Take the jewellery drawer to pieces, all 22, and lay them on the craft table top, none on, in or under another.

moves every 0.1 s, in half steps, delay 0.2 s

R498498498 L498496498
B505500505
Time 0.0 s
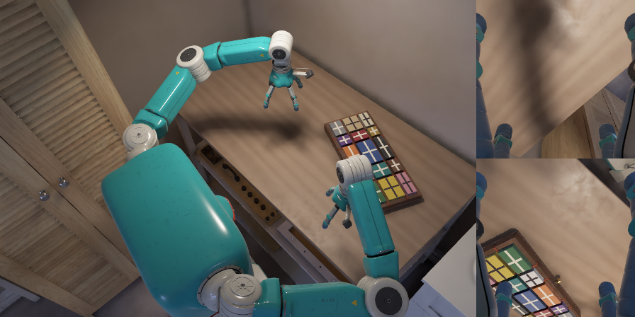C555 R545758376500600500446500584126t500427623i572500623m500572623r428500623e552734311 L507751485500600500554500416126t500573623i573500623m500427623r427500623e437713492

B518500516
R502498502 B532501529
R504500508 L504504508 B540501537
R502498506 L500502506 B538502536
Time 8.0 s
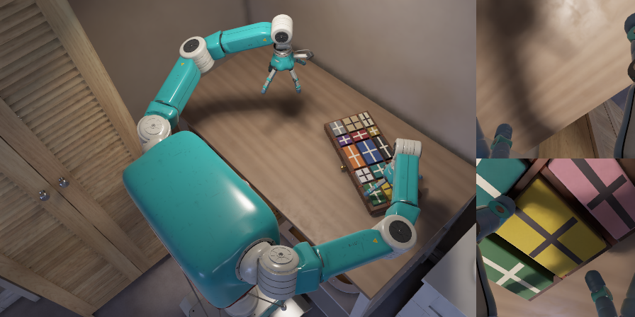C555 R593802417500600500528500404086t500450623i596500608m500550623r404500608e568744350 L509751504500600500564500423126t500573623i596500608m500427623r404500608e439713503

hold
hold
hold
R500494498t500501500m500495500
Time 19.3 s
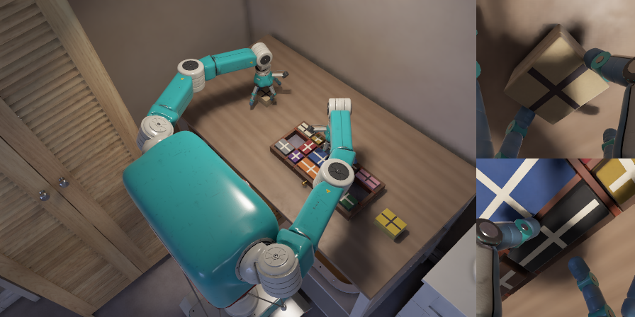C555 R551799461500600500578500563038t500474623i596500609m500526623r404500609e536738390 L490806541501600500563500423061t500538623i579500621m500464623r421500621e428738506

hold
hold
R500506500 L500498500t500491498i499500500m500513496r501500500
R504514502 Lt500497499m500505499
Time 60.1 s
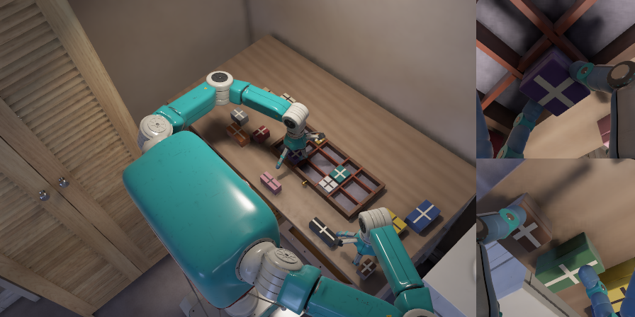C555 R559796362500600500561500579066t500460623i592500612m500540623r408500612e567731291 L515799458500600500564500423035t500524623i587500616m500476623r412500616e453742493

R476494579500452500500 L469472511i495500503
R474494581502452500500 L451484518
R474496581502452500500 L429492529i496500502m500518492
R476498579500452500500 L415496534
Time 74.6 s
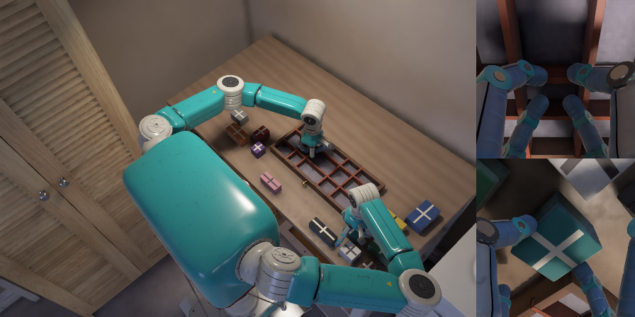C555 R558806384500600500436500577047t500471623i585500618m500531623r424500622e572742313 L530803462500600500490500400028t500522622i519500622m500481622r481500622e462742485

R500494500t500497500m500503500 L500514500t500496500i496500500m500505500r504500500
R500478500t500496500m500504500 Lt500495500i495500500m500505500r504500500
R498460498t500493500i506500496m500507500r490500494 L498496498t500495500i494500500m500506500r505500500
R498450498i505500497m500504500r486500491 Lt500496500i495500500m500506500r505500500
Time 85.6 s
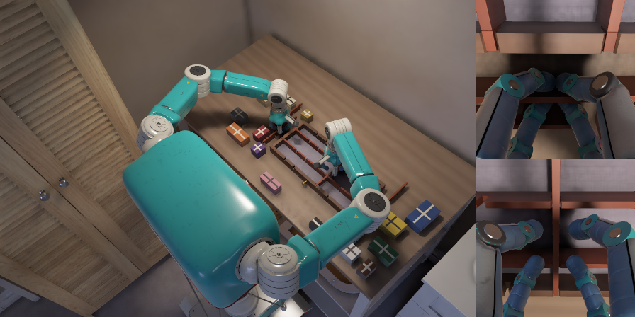C555 R548802441501600499511500599033t500477623i524500623m500523623r476500623e557745369 L503811496501600500490500400006t500510622i510500622m500490623r490500623e432743504

R500500498t500504500i496500500m500495500r505500500 Lt500492496i486500492m500514492r514500492
R498518498t500505500i495500500 Lt500497499i495500498m500505498r505500498
R498536498t500505500i495500500m500494500r505500500 L500498498t500501500i501500500m500499500r499500500
R498530500t500505500i495500500m500494500r506500500 Lt500502500i502500500m500498500r498500500
R498514500t500505500i495500500m500494500r506500500 L498492498t500503499i503500499m500497499r497500499
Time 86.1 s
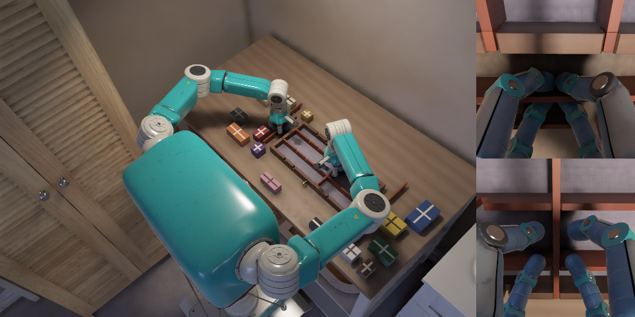C555 R548804441501600499511500599028t500479623i521500623m500520623r479500623e557746369 L503811496501600500490500400007t500510623i510500623m500490623r490500623e432743504

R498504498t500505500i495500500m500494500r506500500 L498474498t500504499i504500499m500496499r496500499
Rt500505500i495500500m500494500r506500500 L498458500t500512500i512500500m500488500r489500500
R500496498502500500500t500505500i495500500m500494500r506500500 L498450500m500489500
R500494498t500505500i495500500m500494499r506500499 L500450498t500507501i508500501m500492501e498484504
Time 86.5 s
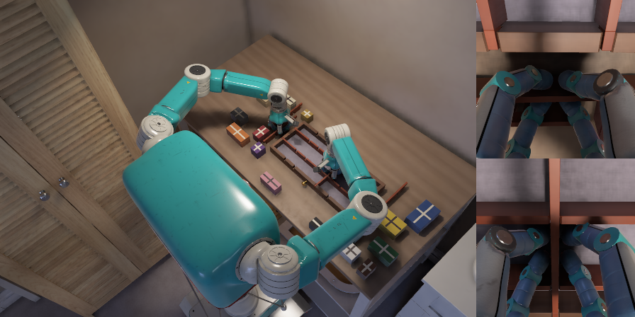C555 R548809441500600499511501599016t500485623i515500623m500514624r485500624e555748370 L503809496501600500490500400014t500513622i513500622m500486623r486500622e432742504

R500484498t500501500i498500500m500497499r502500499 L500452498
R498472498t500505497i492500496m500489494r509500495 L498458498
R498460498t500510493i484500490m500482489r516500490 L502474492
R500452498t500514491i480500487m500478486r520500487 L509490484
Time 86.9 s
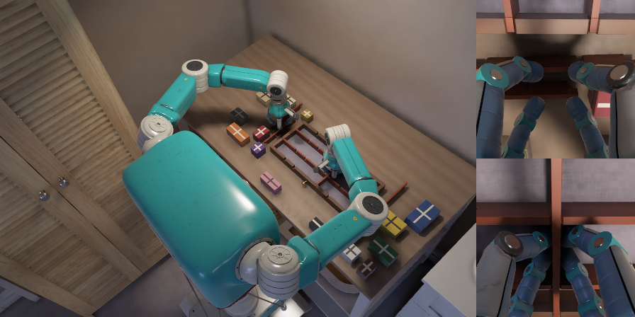C555 R548808441500600500511500599010t500489624i512500624m500512625r489500624e556748369 L503799496501600500490500400033t500523623i523500623m500477623r477500623e432738505

R506446498 L517498469
R514446493t500512493i483500489m500480487 L524498457
R529462485 L535496440
R551480476 L543496430
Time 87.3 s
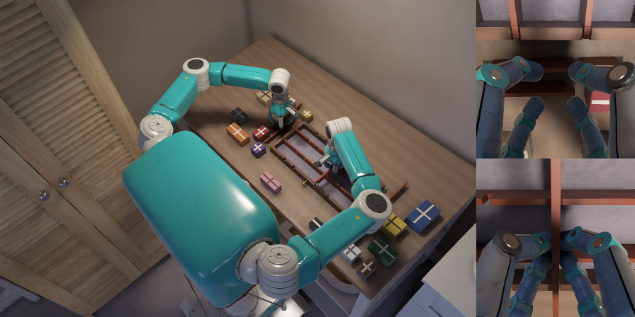C555 R549798441501600500511500599006t500490622i510500622m500509623r490500623e558744369 L505796492501600500490500400034t500523623i523500623m500476623r476500623e434736505

R575492468 L545498426
R592498462e526490461 L547498426500502500500
R600498457e526486461 L547498426
R604498455 L545498426
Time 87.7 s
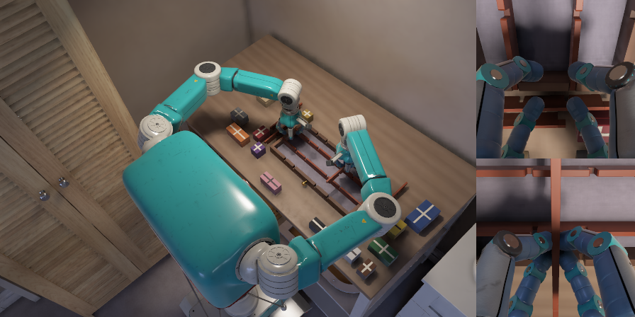C555 R560793436500600500511500599006t500490622i510500622m500509623r490500623e562741363 L514796478501600500490500400034t500523623i523500623m500476623r476500623e445738499

R608496455 L545498428
R606494455 L545496430
R602496457 L541496432
R592498462 L537498436
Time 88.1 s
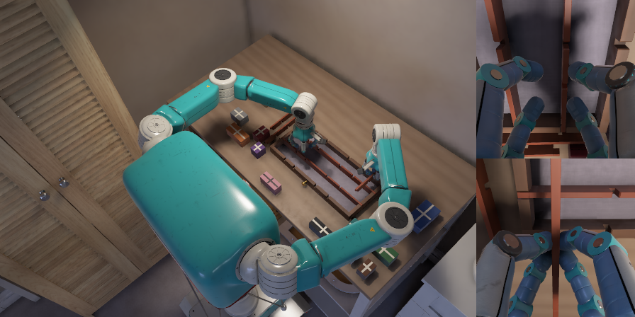C555 R583794426500600500511500599006t500490622i510500622m500509623r490500623e567738355 L524796462500600500489500401034t500523623i523500623m500476623r476500623e458739490

R577500468 L532506446
R559508475500498498500 L524516459
R541520482 L515526473
R526532489 L507530484
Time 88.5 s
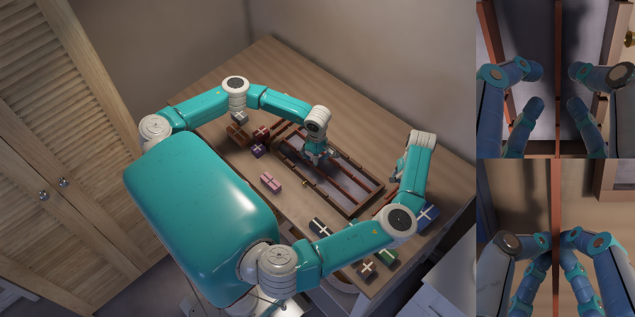C555 R603794418500600500511500599006t500490622i510500622m500509623r490500623e568737354 L533797448500600500490500401034t500523623i523500623m500476623r476500623e468739480

R510552494 L502518492
R502564496
R498552498 L498498498
R496530500
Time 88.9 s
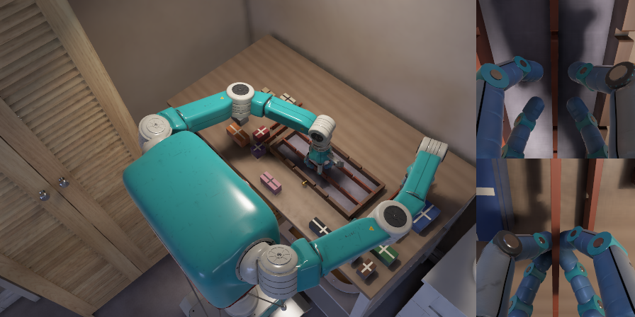C555 R610802415500600500510500600006t500490622i510500622m500509623r490500623e566740358 L535802444500600500490500401034t500523623i523500623m500476623r476500623e471742476

R498514498
R498502498
hold
hold
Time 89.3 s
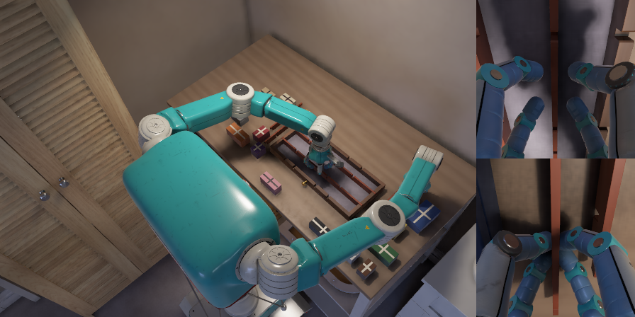C555 R610810415501600500510500600006t500490622i510500622m500509623r490500623e563744360 L535802444501600500490500401034t500523623i523500623m500476623r476500623e471742476

R498502498t500506497i491500495m500490494r510500495 L500518500t500495500i495500500m500506500r505500500
Rt500501500i499500500m500499500r501500500 L500536498
R498500500t500498500i501500500m500501500r498500500 L500530498t500495500i495500500m500506500
R498496500t500497500i503500500m500503500r497500500 L500514500t500495500i495500500m500506500r505500500
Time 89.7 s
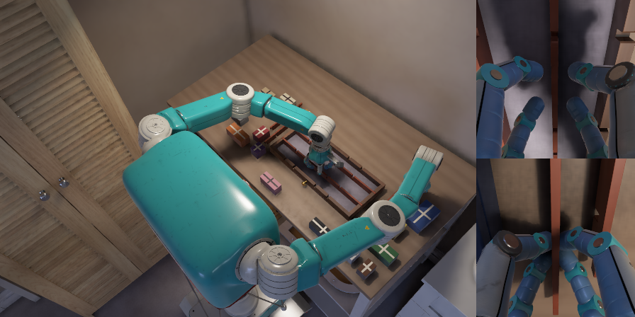C555 R610810415501600500510500600006t500490622i510500622m500509623r490500623e563744360 L535804444500600500490500401032t500522623i523500623m500477624r477500623e471743475

R498480500t500496499i504500499m500503499r496500499 Lt500495500i495500500m500506500r505500500
R498462498t500492500i509500500m500510500r492500500 Lt500495500i495500500m500506499r505500500
R498450498t500488500i513500500m500513499r488500499 Lt500495500i495500500m500507499r505500500
R500448498t500491501i509500501m500510500r491500500 L498494498t500495500i495500500m500506500r505500500
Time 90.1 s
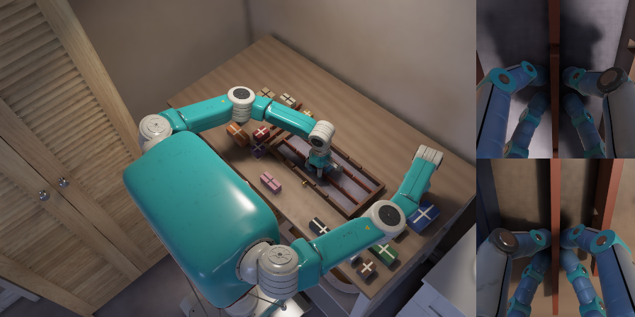C555 R610809415501600500510500600012t500487622i513500622m500513623r487500623e564743359 L535809444500600500489500401018t500516623i517500623m500484624r483500623e470745474

R500452500t500496500e510472498 L498486498t500495500i494500500m500501500r505500500
R498458500m500501501r498500501 L498474500t500500499i499500500r505500500
R490474502 L498460500t500498499i497500498m500504498r502500499
R482488507 L498452500t500493496i490500494m500513494r508500495
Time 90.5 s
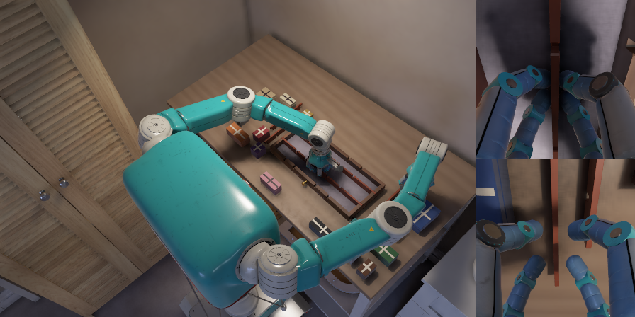C555 R610799415501600500510500600033t500477623i523500622m500523623r477500622e566738357 L535808444500600500490500401010t500511624i513500624m500488625r488500624e470745475

R471496517 L494446502t500488494i482500490m500519490r515500491
R457498526t500500501 L488444511t500485492i479500488m500522487r519500488
R440496537 L477460527i480500488e479490529
R428496543 L462482546m500520488
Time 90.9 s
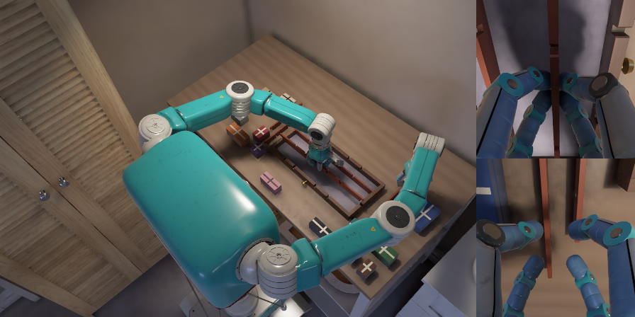C555 R607796417501600500510500600033t500477622i523500623m500523624r476500623e567737356 L535798444501600500489500401007t500510623i511500623m500490623r489500623e470740477

R422498546 L445496567
R420498546 L434496581
R422496546500502500500 L428498587
R422494548 L426498592
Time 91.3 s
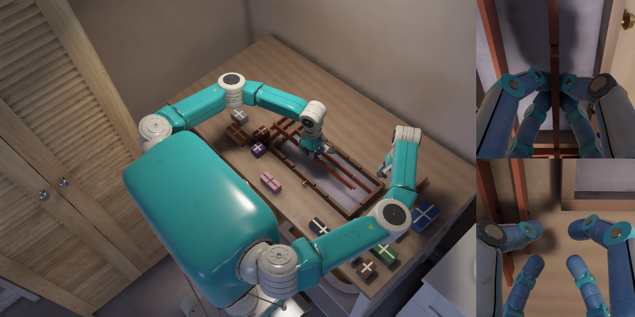C555 R592796426501600500510500600033t500477623i523500623m500523624r476500623e565738359 L527794454501600500489500401006t500509623i510500623m500490623r490500623e462738487

R424496548 L424498594
R424498546e474500541 L424498594
R422498546e472496541 L424496592
R422496546 L424494594
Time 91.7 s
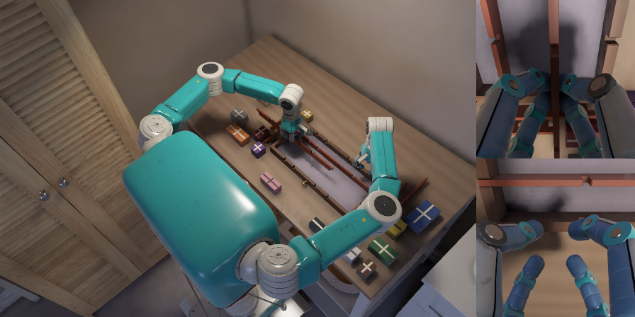C555 R575796437501600500511500599033t500477623i523500623m500523624r476500623e561740366 L511794475501600500489500401006t500509623i510500623m500490623r490500623e443737500

R426496544 L424496594
R434498539 L424496594
R445508531 L424496594
R457518522 L424496594
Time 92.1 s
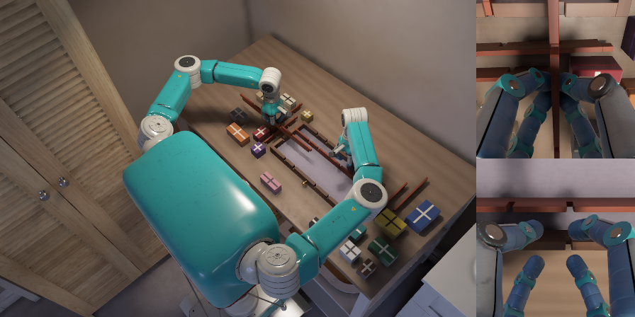C555 R559796448501600500511500599033t500477623i523500623m500523624r476500623e554739375 L495793496501600500489500401006t500509623i510500623m500490623r490500623e424734508

R473528515 L422496592
R484530509 L424494592
R492518504 L428496589
R496504500 L434500581
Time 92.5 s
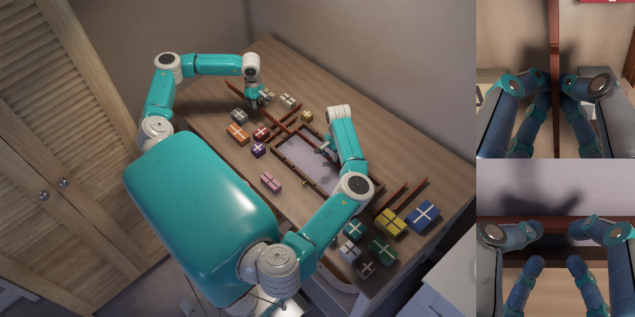C555 R549800454501600500511500599033t500477623i523500623m500523624r476500623e547741381 L479793517501600499489500401006t500509623i510500623m500490623r490500623e407731510

L445502567502498500500
L458508552
L470520535
L479532523
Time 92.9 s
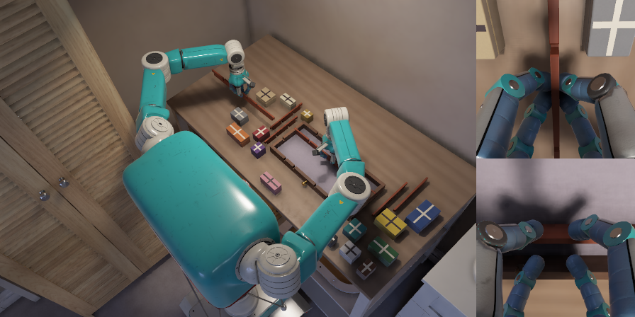C555 R548803454501600500511500599033t500477623i523500623m500523624r476500623e546743382 L465794535501600500490500401006t500509623i510500623m500490623r490500623e398728509

L488550511
L496564502
L500552498
L500532498
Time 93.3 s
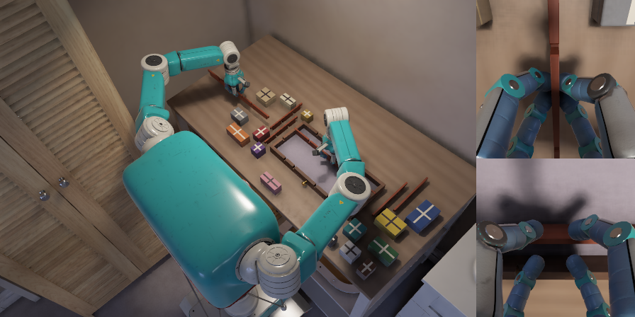C555 R548803454501600500511500599033t500477623i523500623m500523624r476500623e546743382 L460802541501600500490500400006t500509623i510500623m500490623r490500623e397732509

L500512498t500486492i482501489m500519489r518501489
Li482501489r518501489
Li482501489r518501489
Li481501488r518501488
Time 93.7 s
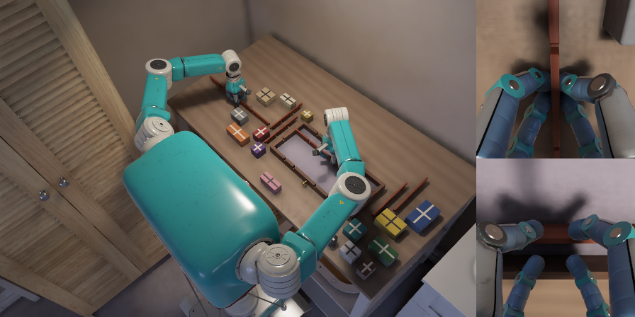C555 R548803454501600500511500599033t500477623i523500623m500523624r476500623e546743382 L460811541501600500490500400006t500509623i510500623m500490623r490500623e398736509

R500500498t500505500i497500501m500495500r504500500 Lt500490494i486501492m500515492r514501492
R500516500t500506500i496500501m500494500r505500500 Lt500496499i495500498m500505498r505500498
R500532500t500506500m500494500r505500500 L498498498t500501500i501500500m500499500r499500500
R498526498t500506500i494500500m500493500r505500500 L498496498t500502500i502500500m500498500r498500500
R500512498t500506500i494500500m500494500r505500500 L498492498t500503499i503500499m500497499r497500499
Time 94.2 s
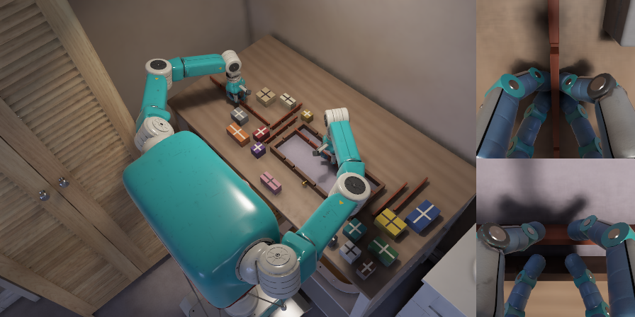C555 R549804454501600500511500599026t500480624i522500624m500520624r479500623e546744382 L460811541501600500490500400006t500510623i510500623m500490624r490500623e398736509

Rt500506500i494500500m500493500r505500500 L498478498t500504499i504500499m500496499r496500499
Rt500506499i494500499m500493499r506500499 L500460500t500512499i512500499m500487499r487500500
Rt500506499i493500499m500493499r506500499 L500448498
R498494498t500501500m500498499r505500500 L498448498t500508500i508500501m500491500r492500501
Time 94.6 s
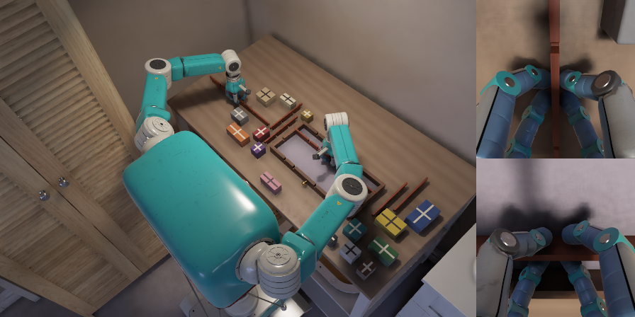C555 R549809454501600500511500599013t500487624i516500624m500514624r484500623e544746382 L460809541501600500490500400013t500513623i514500623m500487623r487500622e398735509

R498484500t500500499i495500500r499500500 L498452500i503500501m500497501
R498472500t500506496i494500496m500489494r507500496 L498460500
R500460498t500512494i487500492m500481490r514500492 L500474498
R500452496t500515492i482500488m500476486r520500488 Lm500501500
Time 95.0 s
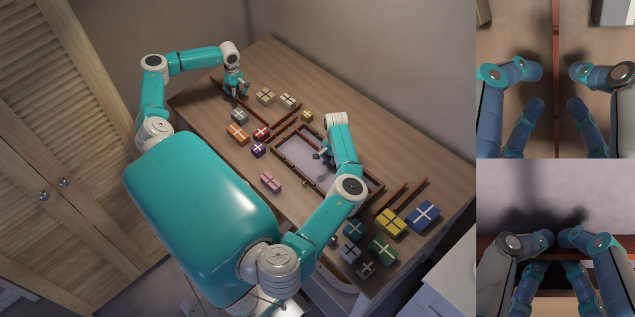C555 R549808454501600500511500599011t500489624i511500624m500513625r487500624e545745382 L460799541501600500490500400034t500524623i523500623m500476623r476500623e396730509

R494444494
R485444489m500479487e522472489
R471460473 L498496498
R454482458
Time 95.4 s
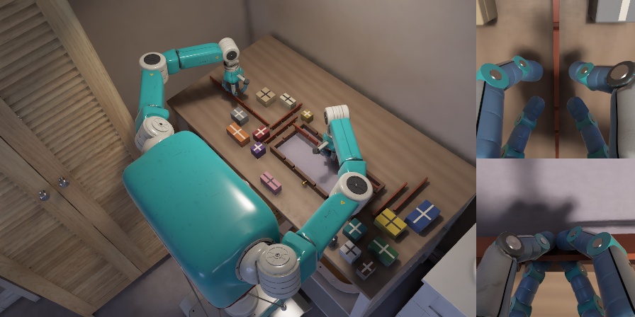C555 R548798454501600500511500599005t500491623i510500622m500510624r489500622e548741381 L460796541501600500490500400034t500524623i523500623m500477624r476500623e396729509

R433492443500500502500
R417496430
R412496426
R417500428
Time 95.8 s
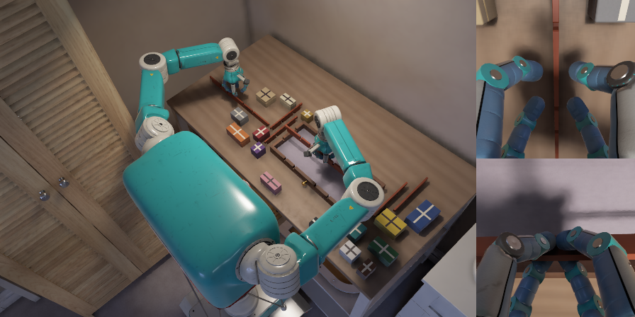C555 R538793445501600500511500599005t500491623i510500622m500510624r489500622e554741374 L460796541501600500490500400034t500524623i523500623m500477624r476500623e396729509

R429504439
R442508451
R460518466 L498496500
R475532479e498514494
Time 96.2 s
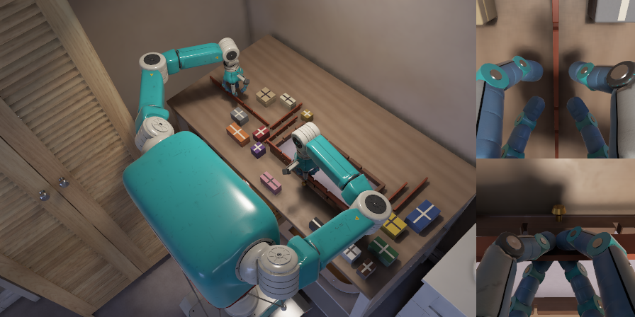C555 R521794431501600501511499599005t500491623i510500622m500510624r489500622e557746368 L460796541501600500490500400034t500524623i523500623m500477624r476500623e396729509

R487552489e494522494
R496564496
R498552498500498500500
R498530498
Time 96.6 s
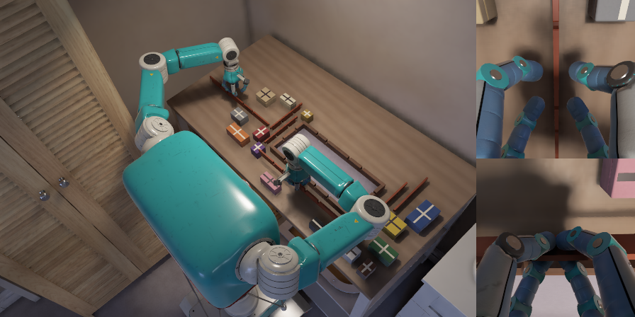C555 R514802425500600500511500599005t500491623i510500622m500510624r489500622e557751367 L460796541501600500490500400034t500524623i523500623m500477624r476500623e396729509

R498512498
hold
R500496500
hold
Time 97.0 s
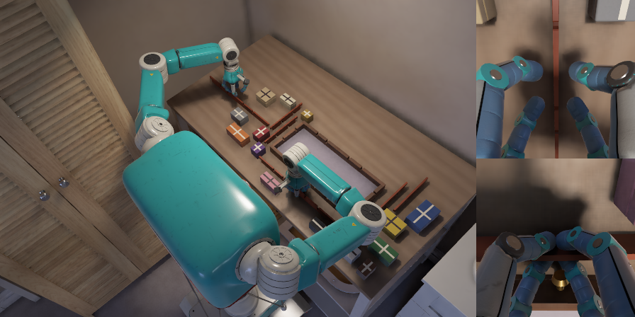C555 R514810425500600500510500600005t500491623i510500622m500510624r489500622e555755366 L460796541501600500490500400034t500524623i523500623m500477624r476500623e396729509

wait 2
Rt500507496i491500495m500489494r509500495
R498498498t500500501i499500500m500499500r501500500
Rt500498500i502500500m500501500r499500500
R498492500t500497500i503500500m500502500r497500500
R500474500t500497499i503500499m500503499r497500499
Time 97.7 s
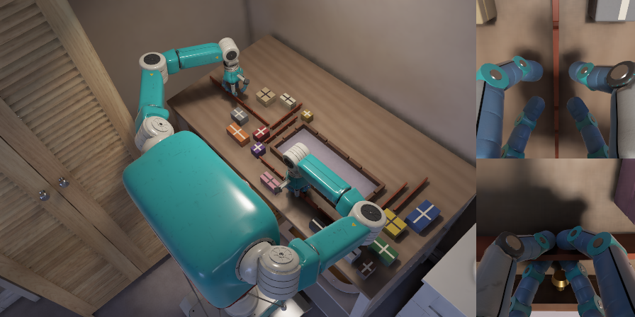C555 R514811425500600500510500600008t500490624i511500623m500511624r488500623e555755366 L460796541501600500490500400034t500524623i523500623m500477624r476500623e396729509

R500458500t500492500i508500500m500509499r492500500
R500452498t500487499i513500500m500514498r487500500
R500448498t500490500i510500501m500510500r490500501
R500446498t500495500i506500500r496500500
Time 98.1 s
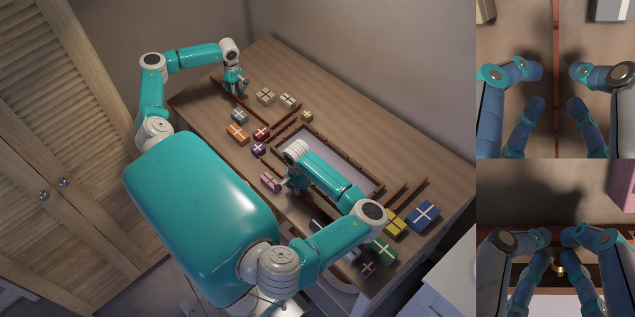C555 R514805425500600500510500600018t500484623i516500623m500516623r483500622e556753366 L460796541501600500490500400034t500524623i523500623m500477624r476500623e396729509

R498450498i501500500m500501500
R498468500r501500500
hold
hold
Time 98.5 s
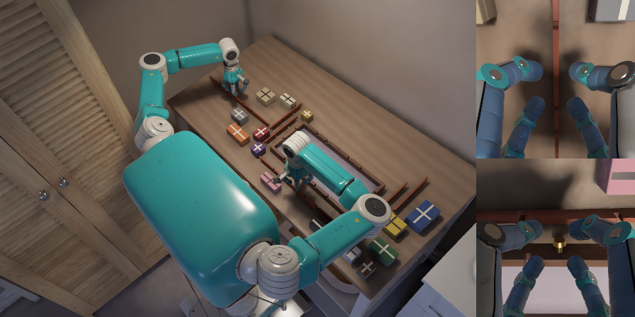C555 R514795425500600500510500600034t500477623i523500623m500524623r477500623e557748367 L460796541501600500490500400034t500524623i523500623m500477624r476500623e396729509

R498496498
R500494498t500496500i505500500m500505500r495500500 L500494496t500504501i505500500m500495500r496500500
R508484494t500487500i513500500m500513500r487500500 L504484490t500513501i513500500m500487500r487500500
R515472485t500479500i521500500m500521500r479500500 L507468480t500520500i521500500m500479500r479500500
R529454475t500476500i525500500m500525500r475500500 L512450463t500524500i525500500m500475500r475500500
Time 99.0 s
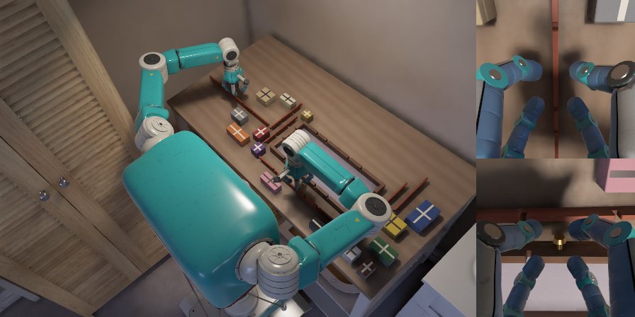C555 R515794425500600500510500600037t500475623i525500623m500525623r475500623e557747367 L460795541501600500490500400037t500526623i525500623m500475624r475500623e396729509

R541438468e535450468 L516434451
R544432466m500511500e538434462 L520428447
R541434468e530442465 L520430449498500500500m500495499
R531448475 L514444461
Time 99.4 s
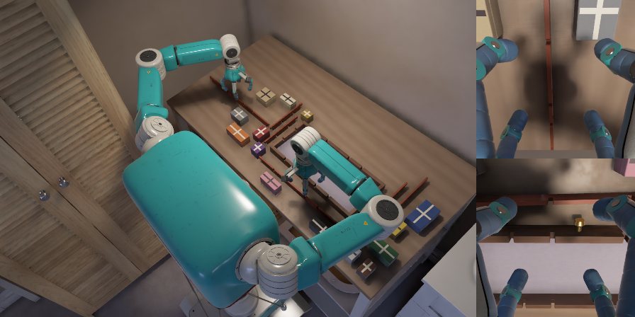C555 R522783420500600500510500600085t500450623i549500623m500549623r451500623e563741362 L463784532501600501490501400085t500550624i549500624m500451624r451500624e394725509

R521464483t500499500e515470477 L509462474
R510480492e506478492 L503478488
hold
hold
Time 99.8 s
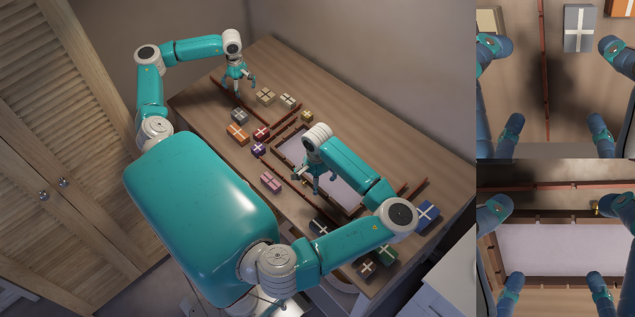C555 R528774415500600500510500600089t500449623i551500623m500551623r449500623e568731355 L466774525501600500490500400090t500552624i552500623m500448623r448500623e395720509

hold
L500496498
hold
hold
